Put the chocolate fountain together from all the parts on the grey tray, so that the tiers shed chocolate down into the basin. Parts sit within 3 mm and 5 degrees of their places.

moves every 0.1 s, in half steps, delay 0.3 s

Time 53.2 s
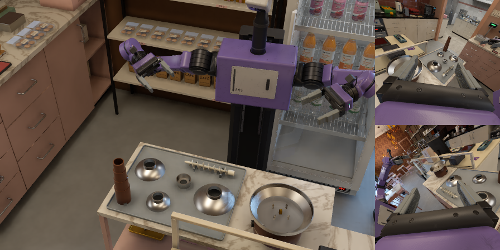C540 R469749610562523424422532446094e445794712 L595735546409528469466494594094e692755623

hold
R500494500 L500494500
R500480500e500482500 L500480500e500482500
R500462500e500462500 L500462500e500462500
R500446500e500446500 L500446500e500446500
R500438502e498440498 L500438502e498440500
R500438502e496442496 L500436502e498442498
R500444500e498446498 L500444500e498446500
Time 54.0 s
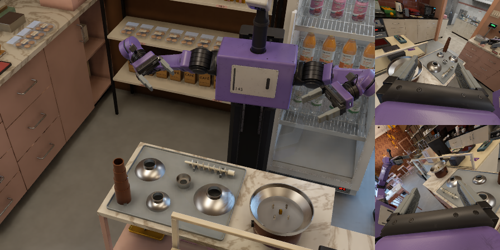C540 R469745610562523424422532446094e445788711 L595731546409528469466494594094e692750623

R500458500e502454502 L500458500e502454500
R500476500e506470506 L500476500e502470502
R500490500
hold
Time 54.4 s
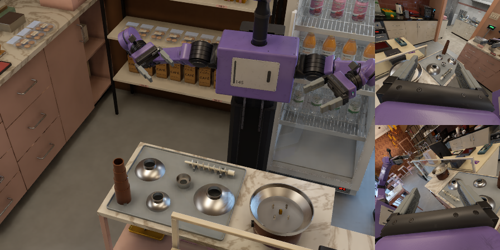C540 R469736610562523425422532446094e445781711 L595721547409528469466495594094e692743623

hold
hold
B500500497
B501500488
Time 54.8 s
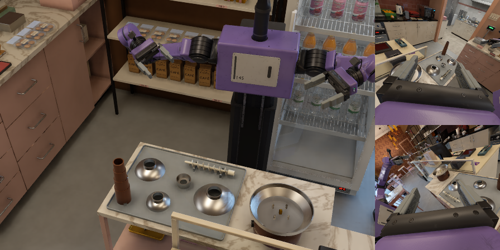C540 R469733610562523424422532446094e445777712 L595719547409528469466494594094e692739623

B502500474
L496500498 B502500461
B503500451
R496500504 B504500442
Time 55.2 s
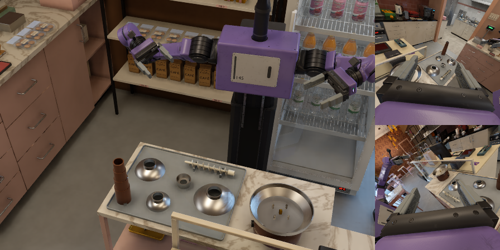C540 R467732612560523423421532448094e446777716 L592718546408528471468494595094e689739619

B504500435
L498500500 B504500429
B505500425
B505500423
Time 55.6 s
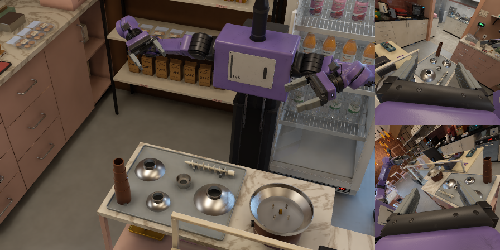C540 R456732628547523415414532461094e453777735 L569719543405528486484494598094e676739598

B505500423
B505500426
B505500431
B504500438
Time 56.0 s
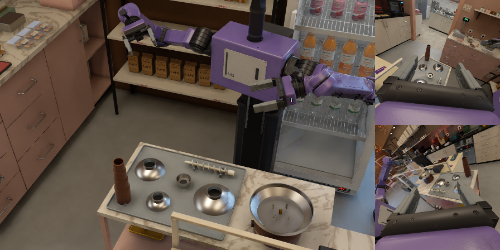C540 R446732653527523406407532481094e467777759 L537719545404528507506494600094e653739575

B503500446
B503500457
R502500498 L504498500 B502500469
B501500481
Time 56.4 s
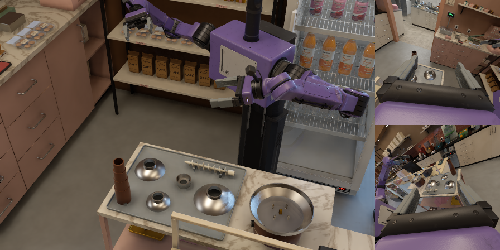C540 R441732678507523403405532500094e483777776 L509719553408528527526494596094e630739560

L504500498
R502498496 L506500498
L504500498
hold
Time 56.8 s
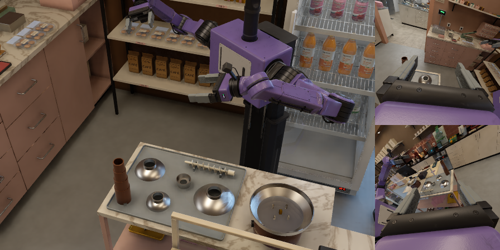C540 R441733688499522403406532508094e489777781 L498718559410528534534494594094e622739555

hold
hold
hold
hold
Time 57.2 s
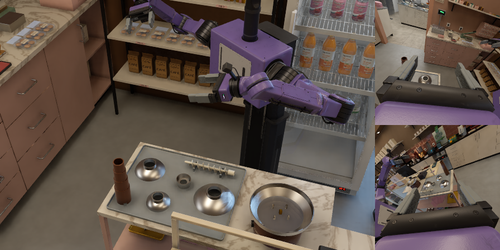C540 R441732687499523403406532508094e488777781 L499719558410528534534494594094e622739556

L500526504496500488500
L498552508492500476495
L498576512485500464500
L498588514483502458497
L498594514483502456500
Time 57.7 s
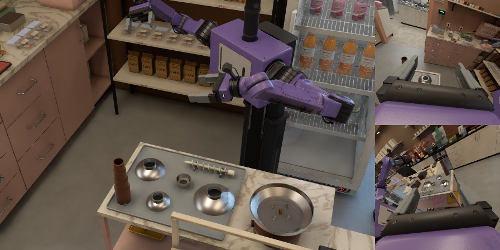C540 R441732687499523403406532508094e488777781 L499719558411529534534494594094e622739556

L498596514483502454497
L500596514483500454500
L502596514481500454500
L502594514481500454500
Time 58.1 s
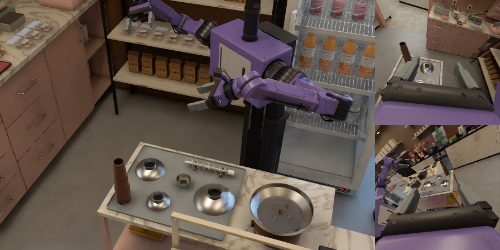C540 R441732687499523403406532508094e488777781 L498735561421554531533495594083e619734555

L502594512481502454495
L502594512483502454500
L504592512483500454497
L504592512483500454500
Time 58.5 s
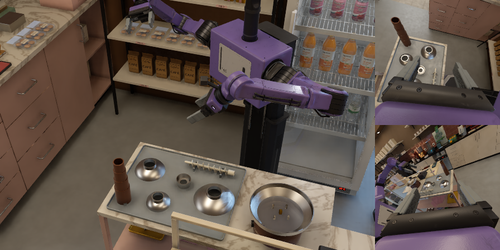C540 R441732687499523403406532508094e488777781 L498751563439575524532496594078e613728556

L504590512481502454497
L506590512481502454500
L506588512481502454500
L508588512483500454500
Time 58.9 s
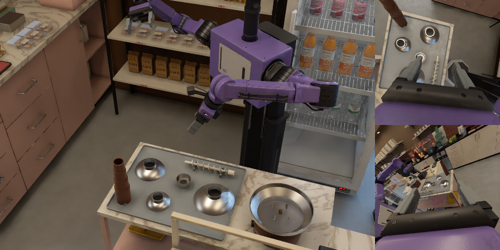C540 R441732687499523403406532508094e488777781 L499765565458589517532497595075e605722556

L508586510483500454496
L510586510483500454500
L512584508481502454500
L514584506481502456500
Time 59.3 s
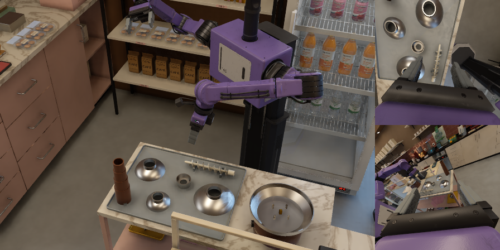C540 R441732687499523403406532508094e488777781 L500783567487599507532498595068e588715559

L516582504481502456500
L524580500483502456500e403508535
L528576496483502456497
L530564494485500462500
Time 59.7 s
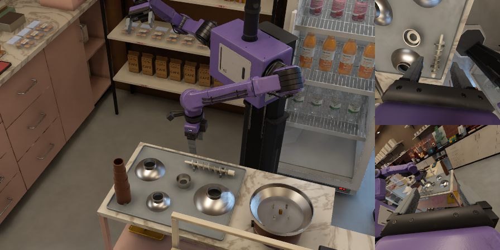C540 R441732687499523403406532508094e488777781 L502797568514599496532499595068e570714564

L524552494488500470500
L516532496492500482500
hold
hold
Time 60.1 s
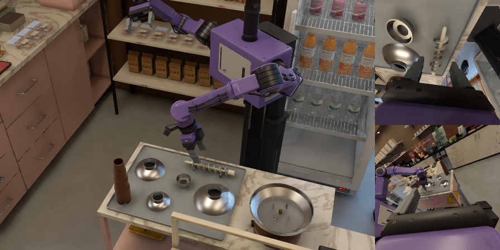C540 R441732687499523403406532508094e488777781 L506808568536593488533499594065e559716568

hold
hold
hold
hold
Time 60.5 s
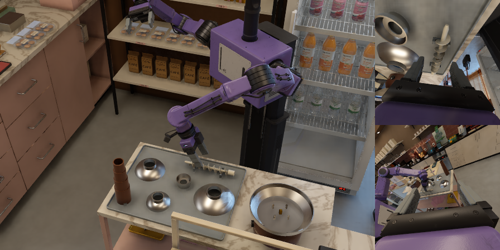C540 R441732687499523403406532508094e488777781 L508812567543589485533500594065e554718570

hold
L510514498500500500490
L520530496500502500485
L526542494
L526544494
L522540494
L518534494
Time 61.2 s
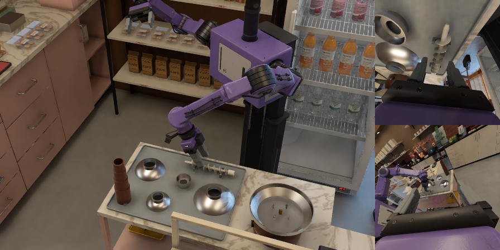C540 R441732687499523403406532508094e488777781 L509815567543589485533500594050e555719568

L512524496
L506512498500500500497
hold
hold
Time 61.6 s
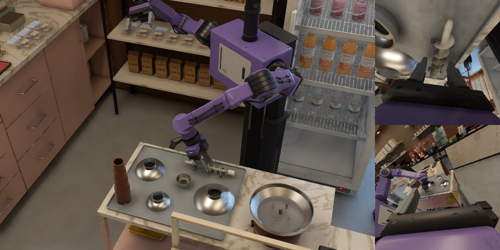C540 R441732687499523403406532508094e488777781 L513821566543589485534500594050e555721567

hold
hold
L500500500500500500491
L502502500500498500460
L502502500500498500462
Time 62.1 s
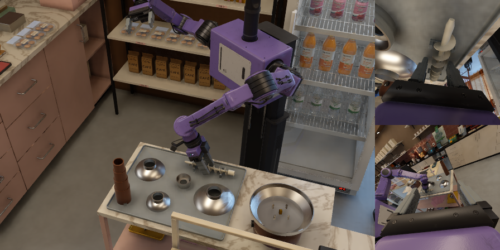C540 R441732687499523403406532508094e488777781 L513823566543589485534500594047e555722566

hold
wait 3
L502476500
L502448496500500502500
L510418486496494510500
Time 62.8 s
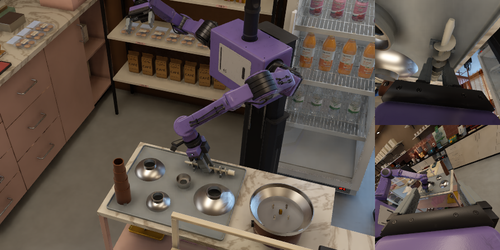C540 R441732687499523403406532508094e488777781 L513823566543589485533500594028e556722566

L520408476490486518500
L529416464486478524500
L533430458484474530500
L535442451482472532500
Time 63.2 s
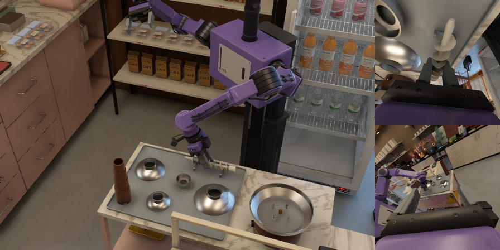C540 R441733687500522403406532508094e488777781 L515812564539591484530504595028e563715566

L535448449482472532500
L537448449482470532500
L537448451483470534500
L537448451483470534500e608494506
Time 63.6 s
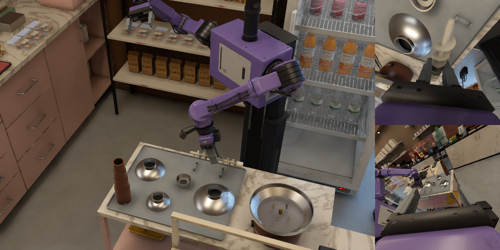C540 R441732687500522403406532508094e488777781 L521801556524595480513517598028e582710564

L537448449481472534500
L537446447480472532500e604514508
L537446447480472532500e608544496
L535446449482472532500e610594472
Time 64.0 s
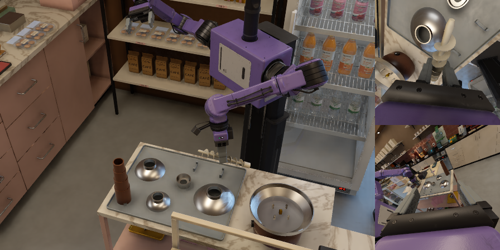C540 R441732687500522403406532508094e488777781 L527792547508596473491527596028e600709564

L537446447482472532500e605646456
L537448445481470534500e589674457
L541448443481468534500e570670473
L541448443481468534500
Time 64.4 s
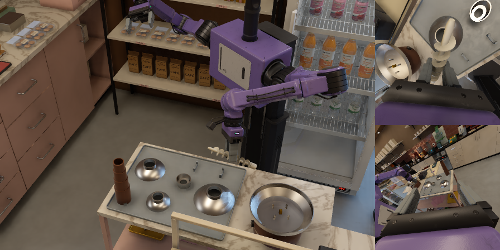C540 R441732687500522403406532508094e488777781 L533783539494593464471533590028e619722561

L541448445480468532500
L543448445482468532500
L545450443482470532500e526590516
L549452439483470534500e524574522
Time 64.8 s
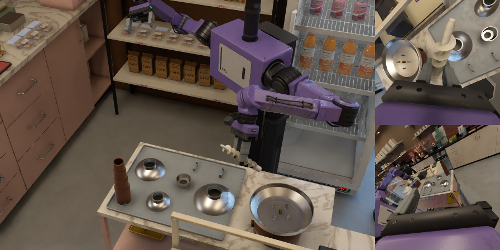C540 R441732687500523403406532508094e488777781 L538775531484587454451534581028e628744558

L551454437481468534500e528556526
L551456437481468534500e528546528
L551458437480470532500e530538530
L553462437480470532500e526538530
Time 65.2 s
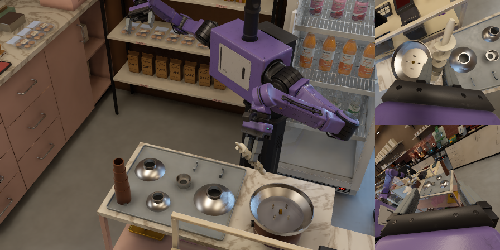C540 R441732687500523403406532508094e488777781 L547766520475576441430528565028e634764561

L557468433480470532500
L563480429481470534500
L565492425481470534500
L567506423483472534500e517562544
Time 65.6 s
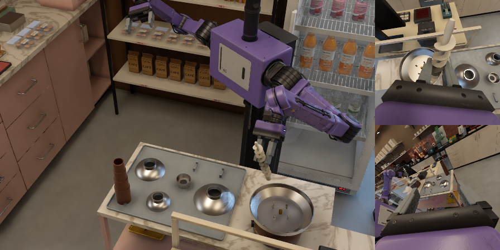C540 R441732687500523403406532508094e488777781 L555759509473564428415519549028e638771566

L563518427484474530500e519556546
L549536445486480522500
L531552466490488514500
L516560484
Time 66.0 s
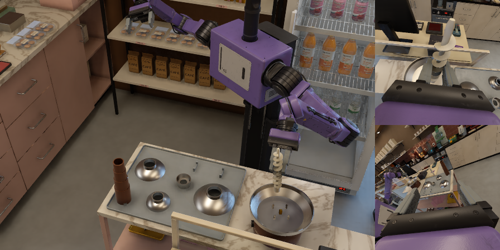C540 R441732687500523403406532508094e488777781 L566759497474551418406505533028e641781572

L506558494498498504500
L500540500
L500520502
hold
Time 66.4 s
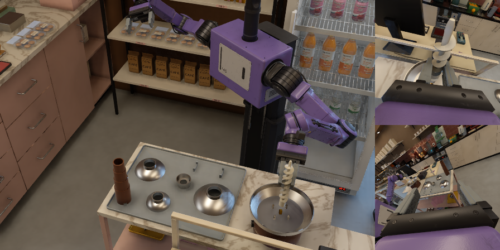C540 R441732687499523403406532508094e488777781 L570768492475546415404500528028e642789579

hold
hold
L500500500
L500504500
L500508502
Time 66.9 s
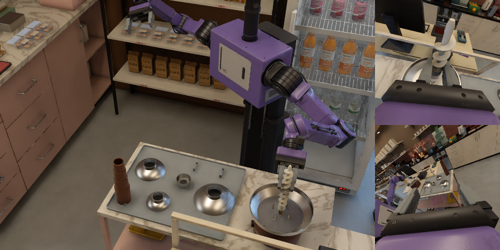C540 R441732687499523403406532508094e488777781 L570771492475546415404500528028e642790580

L500512502
L500514502498500500500
L500514500
L500514500
L500514500
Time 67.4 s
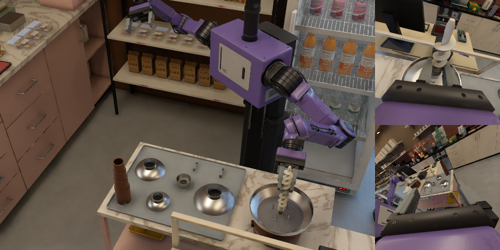C540 R441732687499523403406532508094e488777781 L570772492475546415404500528028e642791581

L500516500
L500516498
L500514500
L500514500
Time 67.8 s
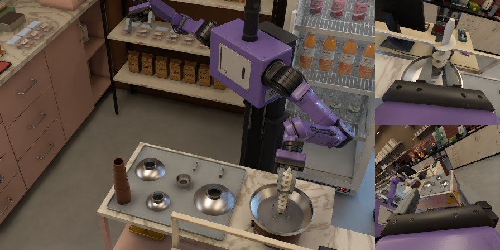C540 R441732687499523403406532508094e488777781 L570775493475545414404500528028e642792582

L500514500
hold
hold
hold
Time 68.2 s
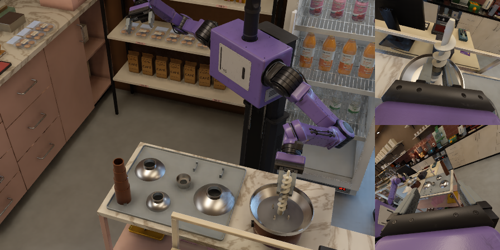C540 R441732687499523403406532508094e488777781 L570777492475545414404500528028e642793584

L500504498502500500528
hold
hold
hold
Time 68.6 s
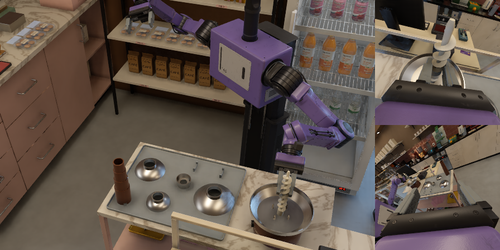C540 R441732687499523403406532508094e488777781 L570778493475545414404500528029e642794584

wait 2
L506494526
L513486552
L509478584500502500500
L494474602500504500503
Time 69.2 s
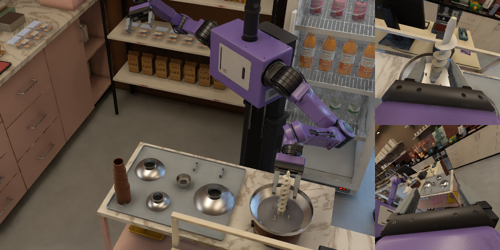C540 R441732687499523403406532508094e488777781 L570778492475546415404500528056e642794584

L453478593500510498500
L409486571502516498503
L379492552504522498500
L367496544504524498500
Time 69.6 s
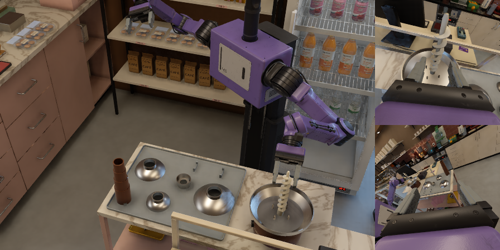C540 R441732687499523403406532508094e488777781 L571775506474545415404500529059e645795590

L365496542502524498500e465430405
L363496544502524498505e457412401
L363496542502524498500e455380403
L363496542502524498500e449350409
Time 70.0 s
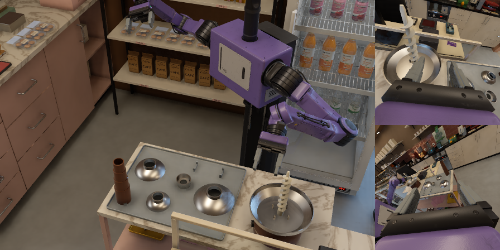C540 R441732687499523403406532508094e488777781 L551773515465547419408500540062e642785576

L365498540502524498500
L363498540504524498505
L363496540504524498500e401336453
L363496542504524498500e390362468
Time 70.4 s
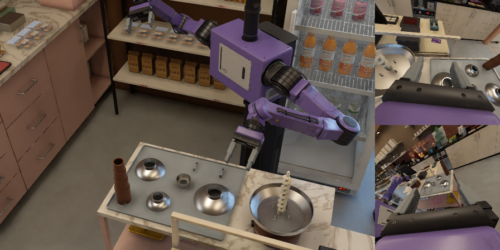C540 R441732687499523403406532508094e488777781 L531773521456548424414501550067e636769564

L361496544504526500500e384392480
L361498544504526500505e380416488
L361500542504526500500
L363502540504526500500
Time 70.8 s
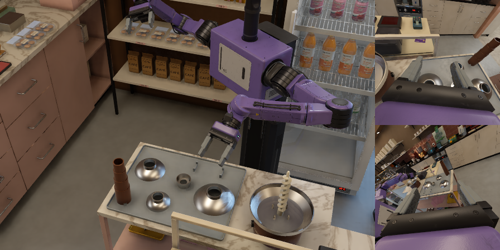C540 R441732687499523403406532508094e488777781 L506772529447550432422502562072e615736554

L367506536504526500500
L370510532502524500503
L374520526502524500500
L378528518502524500500
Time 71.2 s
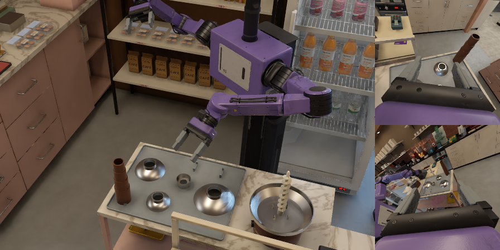C540 R441732687499523403406532508094e488777781 L485772534439552439430501571077e600728553

L386540506502522500500
L396550498502522500500
L412552493502518500500
L430544491502516500500
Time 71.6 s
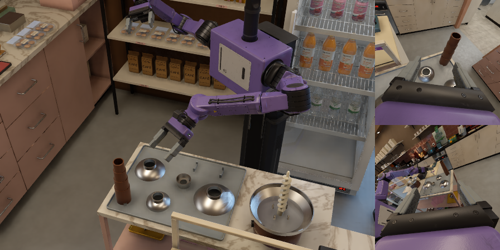C540 R441732687499523403406532508094e488777781 L462776539432553450441501581080e578727554

L456528495
L478514496
hold
hold
